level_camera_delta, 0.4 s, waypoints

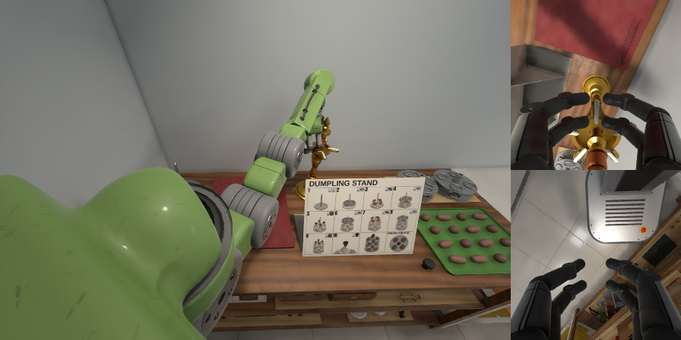R 237 842 -117, 0 100 0, -64 0 76, 29, tips 18 -23 147, 18 23 146, -18 23 146, -18 -23 147. L 199 474 650, 0 100 0, -31 0 95, 16, tips 18 16 131, 18 -16 131, -18 -16 131, -18 16 130. Base. Head 50 42. Camera 1553, 0 67 74, 100 0 0

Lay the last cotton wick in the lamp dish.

R500500500t500500500i500500500m500500500r500500500 L490467496501505498499t500499500i500500500m500500500r500500500 B500500500
